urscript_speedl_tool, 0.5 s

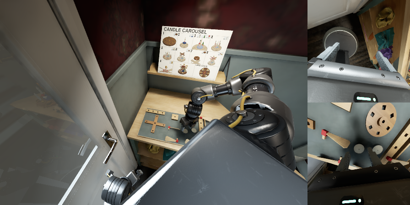R 227 681 399, 0 100 0, 93 0 38, 52. L -110 690 90, 9 97 24, 72 -23 66, 110. Base. Head -38 47. Camera 749, 0 73 69, 100 0 0

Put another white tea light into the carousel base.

speedl(in_tool([0.000, 0.000, 0.016, 0.00, 0.00, 0.00]), a=5) # right
rq_move(133) # right
speedl(in_tool([0.000, 0.000, 0.000, 0.00, 0.00, 0.00]), a=5) # left
rq_move(0) # left
set_base([0.000, 0.000, 0.000])
set_head([0.00, 0.00])
